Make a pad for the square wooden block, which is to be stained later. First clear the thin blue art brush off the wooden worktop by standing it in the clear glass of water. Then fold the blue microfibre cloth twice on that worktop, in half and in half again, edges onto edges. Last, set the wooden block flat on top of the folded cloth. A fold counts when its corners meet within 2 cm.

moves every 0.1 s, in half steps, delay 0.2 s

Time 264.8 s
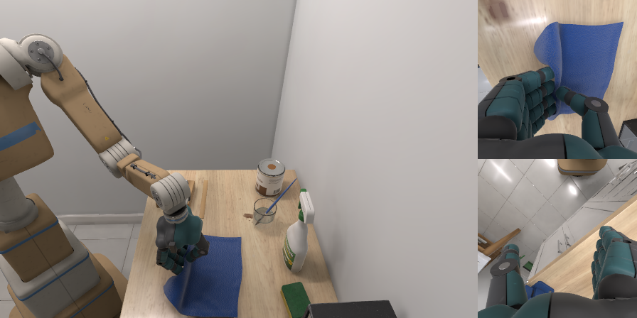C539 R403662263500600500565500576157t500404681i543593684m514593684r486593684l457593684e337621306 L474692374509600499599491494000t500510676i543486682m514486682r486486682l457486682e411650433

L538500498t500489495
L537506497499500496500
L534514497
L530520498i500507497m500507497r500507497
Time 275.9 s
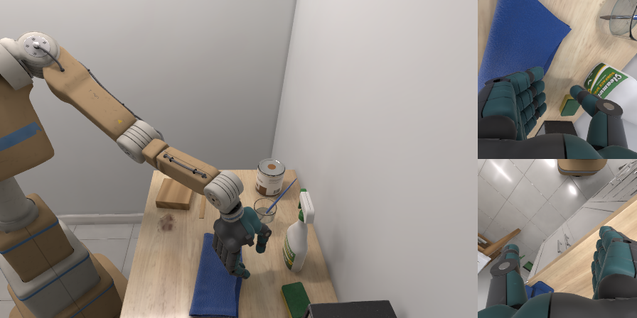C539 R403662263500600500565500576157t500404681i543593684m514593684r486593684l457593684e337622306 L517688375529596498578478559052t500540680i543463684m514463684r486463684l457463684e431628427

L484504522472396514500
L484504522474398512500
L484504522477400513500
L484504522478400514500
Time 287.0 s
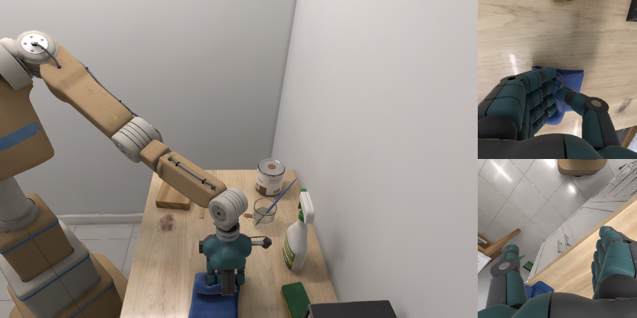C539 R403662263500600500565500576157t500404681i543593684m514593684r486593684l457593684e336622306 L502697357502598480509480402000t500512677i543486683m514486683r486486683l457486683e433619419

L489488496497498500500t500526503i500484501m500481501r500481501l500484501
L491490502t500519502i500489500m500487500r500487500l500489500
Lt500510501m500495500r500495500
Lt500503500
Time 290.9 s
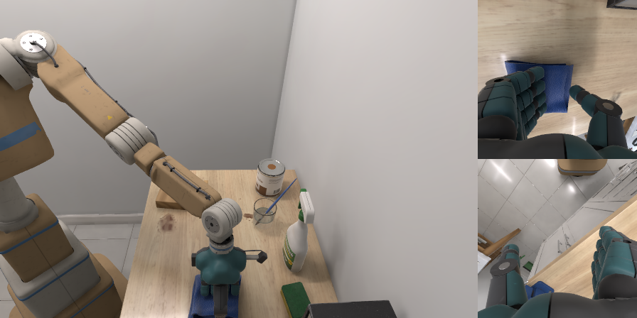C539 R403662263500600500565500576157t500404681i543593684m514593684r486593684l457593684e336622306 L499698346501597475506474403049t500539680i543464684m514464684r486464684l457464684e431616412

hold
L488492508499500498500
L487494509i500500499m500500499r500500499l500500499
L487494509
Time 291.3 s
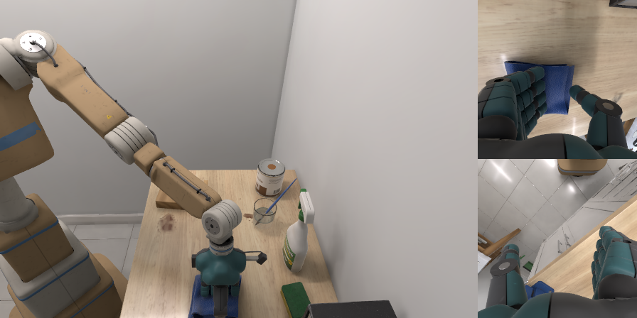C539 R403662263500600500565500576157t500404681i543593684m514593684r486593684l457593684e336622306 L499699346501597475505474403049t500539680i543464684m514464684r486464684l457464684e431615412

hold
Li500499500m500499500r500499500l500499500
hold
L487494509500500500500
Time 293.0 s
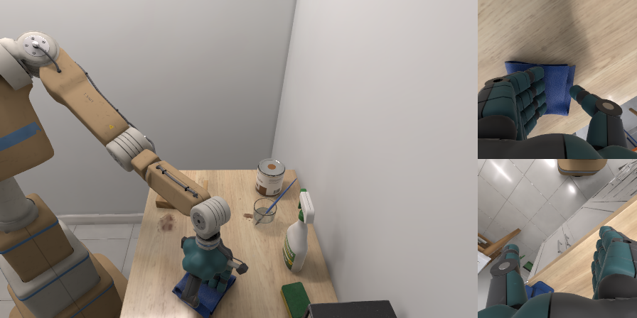C539 R403662263500600500565500576157t500404681i543593684m514593684r486593684l457593684e336622306 L485700354492598483455482413050t500539680i543463684m514463684r486463684l457463684e427629419

L475500520503534500500
L476500521504532499500i500501500
L477498520503532497500
L476500518502532499500i500501499
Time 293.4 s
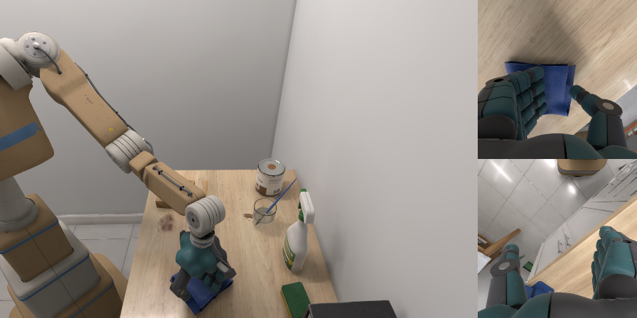C539 R403662263500600500565500576157t500404681i543593684m514593684r486593684l457593684e337622306 L480700358489599487435484426050t500539680i543463684m514463684r486463684l457463684e425633421

L480500517502532499500m500500499r500500499l500500499
L486498515502532499500
L491498511500532500500
L492498509500532500500
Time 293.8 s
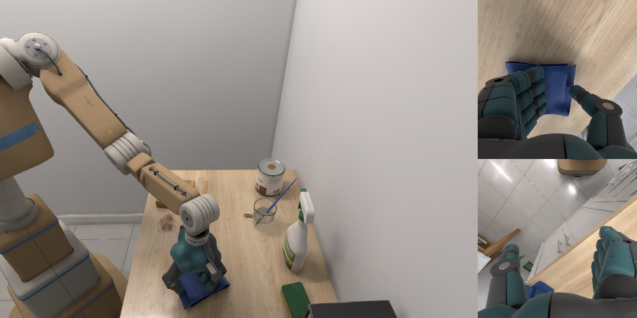C539 R403662263500600500565500576157t500404681i543593684m514593684r486593684l457593684e337622306 L477700361489599491419486443049t500539680i543464683m514464683r486464683l457464683e422636423

L492498509500532500500
L492498509500532500500
L494498511500532500500
L494498511500526500500m500499501r500499501l500499501
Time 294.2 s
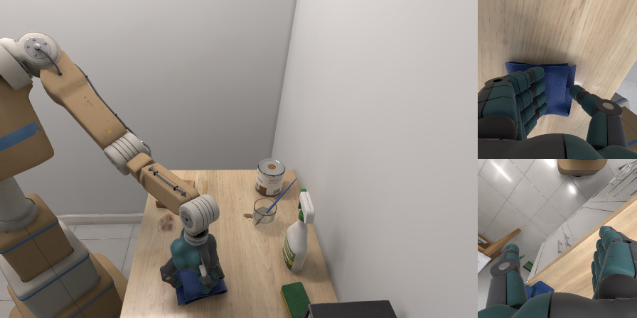C539 R403662263500600500565500576157t500404681i543593684m514593684r486593684l457593684e337621306 L476700363487599494408486464049t500539680i543464683m514464683r486464683l457464683e422636423

L495498510500520500500
L495498507500512500500i500500501
hold
hold
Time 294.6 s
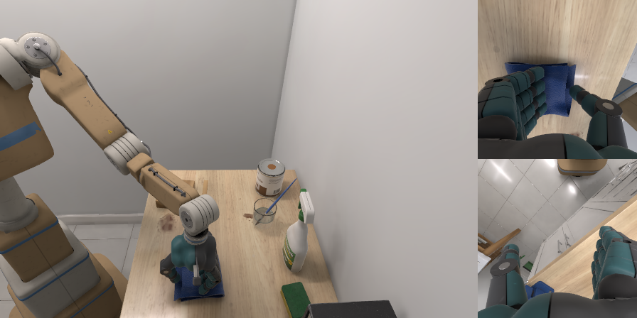C539 R403662263500600500565500576157t500404681i543593684m514593684r486593684l457593684e337621306 L475700364487599497403486481050t500539680i543464683m514464683r486464683l457464683e422636423

L494480500502502499500t500502500i500498500m500497500r500497500l500497500
L489464496500504494500t500508500i500492500m500491500r500491500l500491500
L481464487501510489500i500492500m500491500r500491500l500491500
L473472484502512485500i500495500m500495500r500495500l500495500
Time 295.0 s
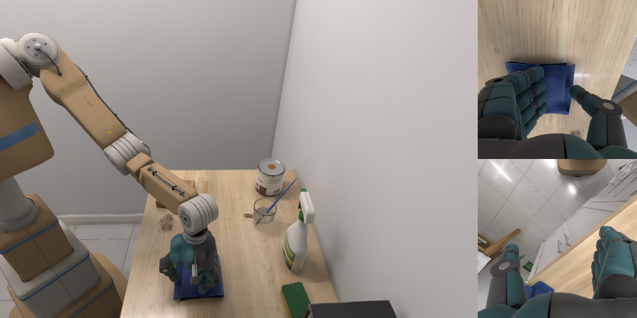C539 R403662263500600500565500576157t500404681i543593684m514593684r486593684l457593684e337622306 L475698364488599498402487483052t500540680i543462684m514462684r486462684l457462684e422636423

L475478484502512485500
L482484489504508489500
L489490494500504494500
L496494498500502497500
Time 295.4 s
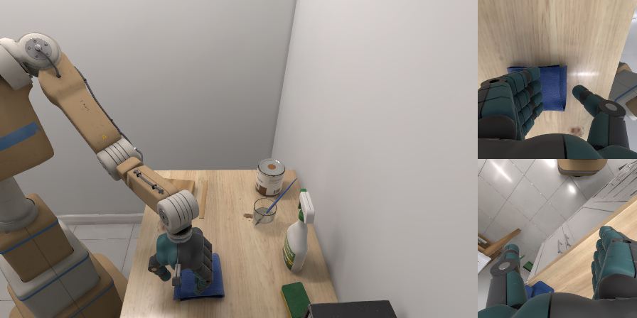C539 R403662263500600500565500576157t500404681i543593684m514593684r486593684l457593684e337622306 L471693361497600499401497490064t500546680i543456684m514456684r486456684l457456684e416641421

L498498504
hold
hold
hold
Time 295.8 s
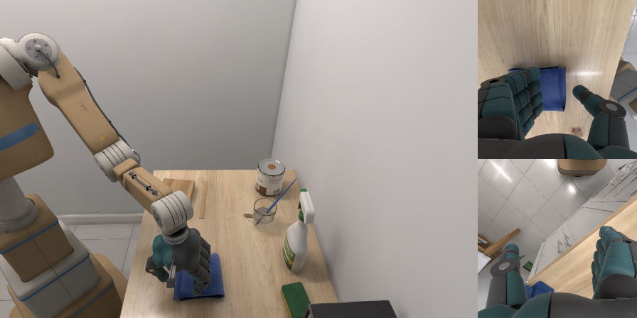C539 R403662263500600500565500576157t500404681i543593684m514593684r486593684l457593684e337621306 L470693360500600500400500493065t500546680i543456684m514456684r486456684l457456684e415641420

L498498501
L501498502
L501498502
hold
hold
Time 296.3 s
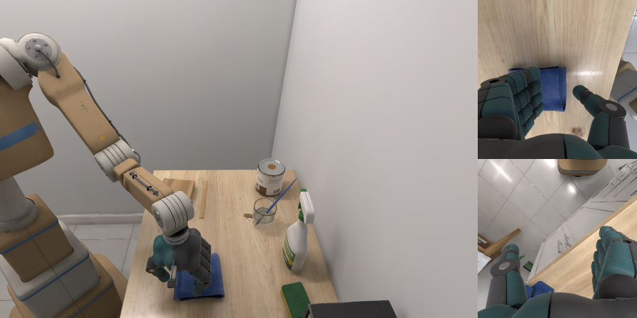C539 R403662263500600500565500576157t500404681i543593684m514593684r486593684l457593684e337622306 L471693360500600500400500493065t500546680i543456684m514456684r486456684l457456684e415641420

L495506507500500494500t500499500i500501500m500501500r500501500l500501500
L492516512499500487500t500495500i500505500m500505500r500505500l500505500
L488524516500500482500
L489524518501500480500t500495500i500505500m500505500r500505500l500505500
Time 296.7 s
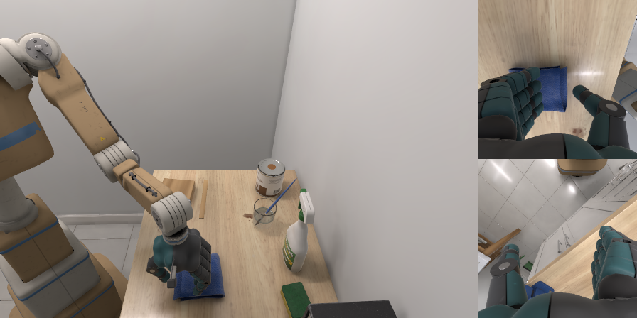C539 R403662263500600500565500576157t500404681i543593684m514593684r486593684l457593684e337621306 L471694360502600500400502493065t500546680i543456684m514456684r486456684l457456684e414642421

L491524514501500486500t500494499i500503499m500503499r500503499l500503499
L494522508501500492500t500498500i500502500m500502500r500502500l500502500
L497518503t500495499i500503499m500503499r500503499l500503499
L497512503t500500501i500501500m500501500r500501500l500501500
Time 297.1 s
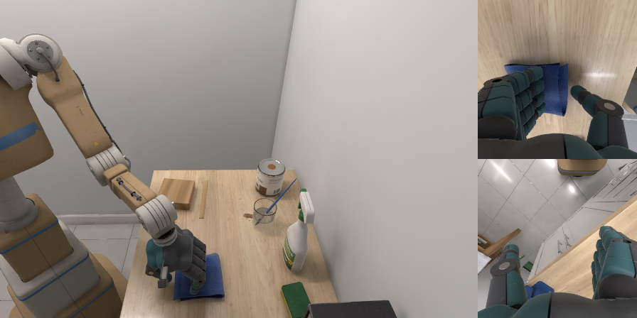C539 R403662263500600500565500576157t500404681i543593684m514593684r486593684l457593684e337621306 L469700364514599501401514493053t500541680i543462683m514462683r486462683l457462683e405650424

L500506503t500501500
L497504503
L497502503t500501500
hold
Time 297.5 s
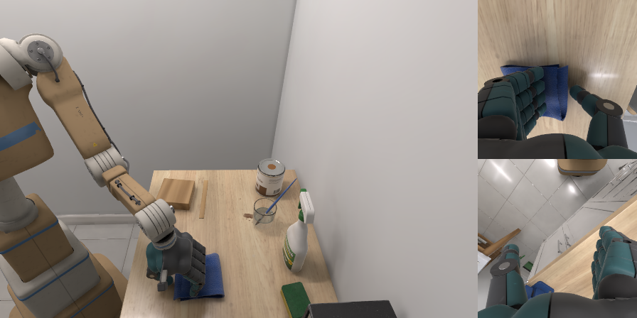C539 R403662263500600500565500576157t500404681i543593684m514593684r486593684l457593684e337621306 L469703364515599501401515493051t500540680i543463683m514463683r486463683l457463683e404651424

hold
L500498503500500500500t500498500i500502500m500502500r500502500l500502500
L503498503502500499500t500496500i500501500m500501500r500501500l500501500
L503498503500500497500t500498500i500502500m500502500r500502500l500502500
L503498503t500497500
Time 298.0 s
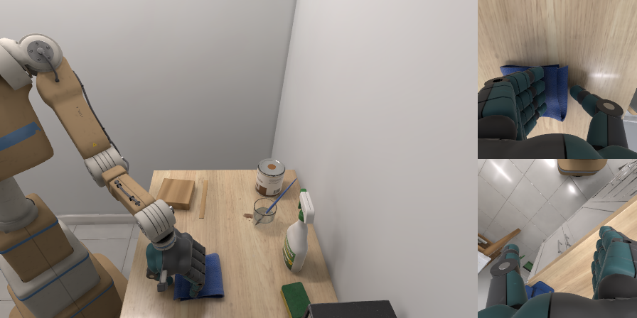C539 R403662263500600500565500576157t500404681i543593684m514593684r486593684l457593684e337621306 L469703364516599501402516493051t500540680i543464683m514464683r486464683l457464683e403651424

L503498503t500491498i500504499m500504499r500504499l500504499
L504498502t500483496i500507499m500507499r500507499l500507499
L505496503500500506500t500479493i500509498m500509498r500509498l500509498
L505496503499500508500t500482495i500509499m500509499r500509499l500509499
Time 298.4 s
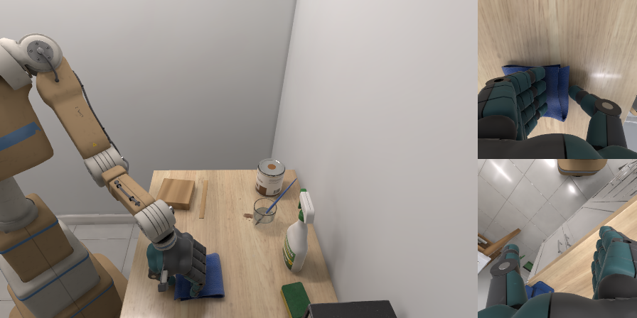C539 R403662263500600500565500576157t500404681i543593684m514593684r486593684l457593684e337621306 L470703364517599502402517493043t500535680i543466683m514466683r486466683l457466683e403651424

L505494503499500511500t500487496i500508499m500508499r500508499l500508499
L503494503499500511500t500491498i500507499m500507499r500507499l500507499
L505494503499500511500t500493499i500506499m500506499r500506499l500506499
L504494502498500510500i500505500m500505500r500505500l500505500
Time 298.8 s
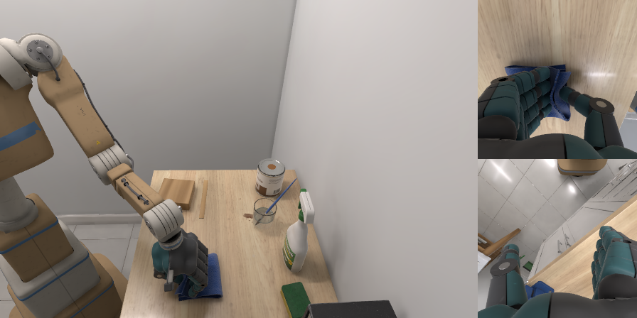C539 R403662263500600500565500576157t500404681i543593684m514593684r486593684l457593684e337621306 L472703364511599501401511493015t500516674i543476681m514476681r486476681l457476681e408648423

L504494502499500508500t500498500i500504500m500504500r500504500l500504500
L503496503498500507500t500500502
Lt500503503i500501501m500501501r500501501l500501501
Lt500505503i500499501m500499501r500499501l500499501
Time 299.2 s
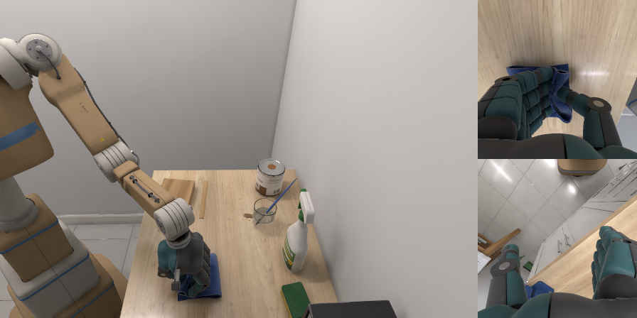C539 R403662263500600500565500576157t500404681i543593684m514593684r486593684l457593684e337621306 L473702364505600501400505493006t500513674i543481681m514481681r486481681l457481681e412645423

Lt500506503i500499501m500499501r500499501l500499501
Li500499501m500499501r500499501l500499501
Lt500505502
Lt500504502i500499501m500499501r500499501l500499501
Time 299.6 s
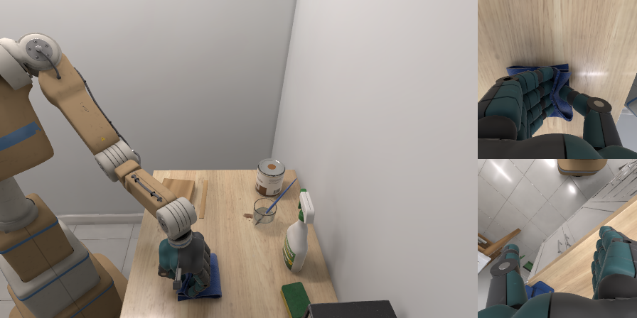C539 R403662263500600500565500576157t500404681i543593684m514593684r486593684l457593684e337621306 L473702364503600500400503493010t500517677i543481682m514481682r486481682l457481682e413644423

hold
hold
hold
hold
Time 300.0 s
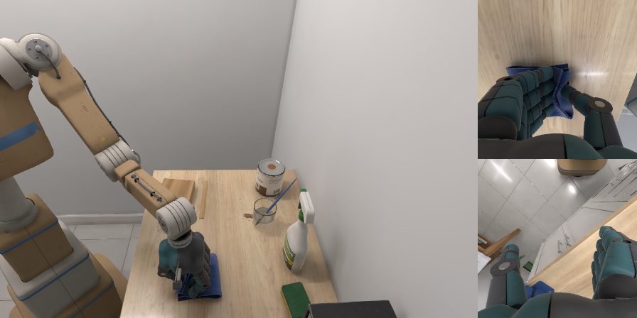C539 R403662263500600500565500576157t500404681i543593684m514593684r486593684l457593684e337621306 L473702364503600500400503493015t500521680i543481683m514481683r486481683l457481683e413644423

L501498502t500497499i500501500m500501500r500501500l500501500
L503498503t500490496i500504499m500504499r500504499l500504499
L504498505t500483493i500507498m500507498r500507498l500507498
L503498503t500483493i500507498m500507498r500507498l500507498
Li500506498m500506498r500506498l500506498
L497496503
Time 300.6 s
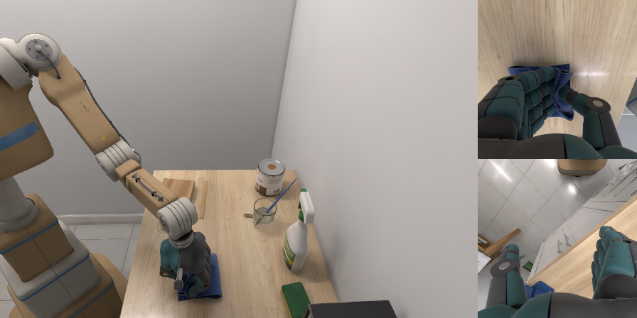C539 R403662263500600500565500576157t500404681i543593684m514593684r486593684l457593684e337621306 L474702364503600500400503493005t500515677i543484682m514484682r486484682l457484682e414644423

L497490503t500489495i500506498m500506498r500506498l500506498
L497484503
L500480503
L500478503
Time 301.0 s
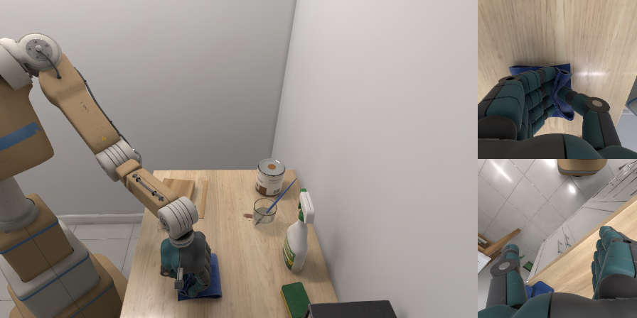C539 R403662263500600500565500576157t500404681i543593684m514593684r486593684l457593684e337621306 L474701364503600500400503493001t500513676i543486682m514486682r486486682l457486682e414644423

L501476502
L501478502
L504484502
L504488502
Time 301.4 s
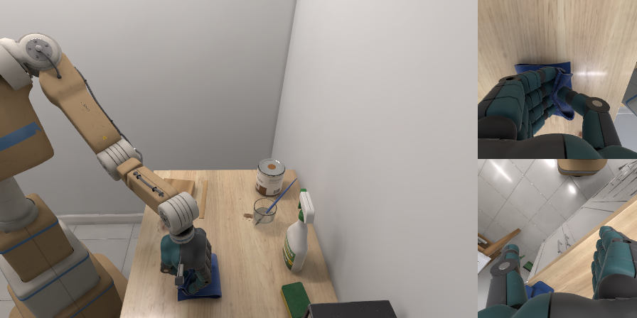C539 R403662263500600500565500576157t500404681i543593684m514593684r486593684l457593684e337621306 L475697364503600500400503493001t500513676i543486682m514486682r486486682l457486682e415643424

L504492502
L504496502
hold
hold
